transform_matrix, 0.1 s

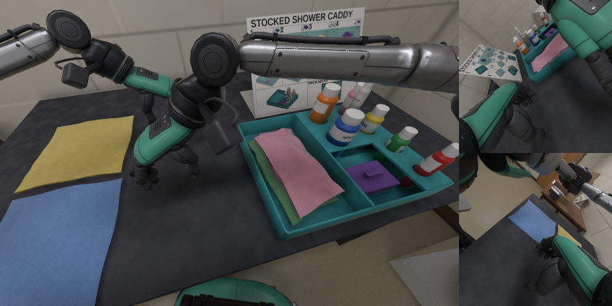R 334 136 116, -1 0 -100, -34 94 0, 60, tips 15 9 124, 21 84 125, 4 84 125, -13 84 122, -28 87 109. L 499 193 117, 1 -1 -100, -34 94 -2, 60, tips 15 -9 124, 21 -84 125, 4 -84 125, -12 -85 122, -28 -87 110. Base. Head 6 37. Camera 180 9 388, 64 8 -77, 10 -100 -2
right matrix: -0.939 -0.343 -0.006 0.334 -0.343 0.939 -0.002 0.136 0.006 0.000 -1.000 0.116; gripper: 0.060; thumb: 0.015 0.009 0.124; index: 0.021 0.084 0.125; middle: 0.004 0.084 0.125; ring: -0.013 0.084 0.122; little: -0.028 0.087 0.109
left matrix: -0.940 -0.340 0.007 0.499 -0.340 0.940 -0.015 0.193 -0.001 -0.016 -1.000 0.117; gripper: 0.060; thumb: 0.015 -0.009 0.124; index: 0.021 -0.084 0.125; middle: 0.004 -0.084 0.125; ring: -0.012 -0.085 0.122; little: -0.028 -0.087 0.110
base: 0.000 0.000 0.000
head: 0.100 0.651

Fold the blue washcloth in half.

right matrix: -0.940 -0.342 -0.003 0.333 -0.342 0.940 0.003 0.153 0.002 0.004 -1.000 0.115; thumb: 0.015 0.010 0.124
left matrix: -0.940 -0.340 0.003 0.497 -0.340 0.940 -0.012 0.210 0.001 -0.012 -1.000 0.115; gripper: 0.059; middle: 0.004 -0.083 0.125; ring: -0.012 -0.085 0.121; little: -0.028 -0.086 0.110
head: 0.098 0.651
